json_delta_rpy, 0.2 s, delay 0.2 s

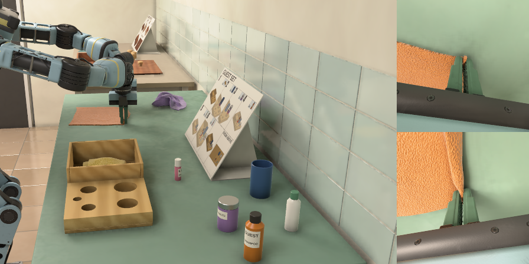R 559 -172 815, 0 0 -100, 97 -24 0, 4. L 613 54 815, 0 0 -100, 97 -24 0, 4. Base. Camera 190 -1952 1391, 35 88 -33, 93 -36 2

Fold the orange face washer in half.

{"right": {"position": {"x": -14.1, "y": 2.8, "z": 26.8}, "rotation": {"roll": -0.7, "pitch": -1.2, "yaw": 0.0}, "grip": 0.00}, "left": {"position": {"x": -13.8, "y": 3.6, "z": 26.7}, "rotation": {"roll": -0.1, "pitch": -1.0, "yaw": 0.0}, "grip": 0.00}}
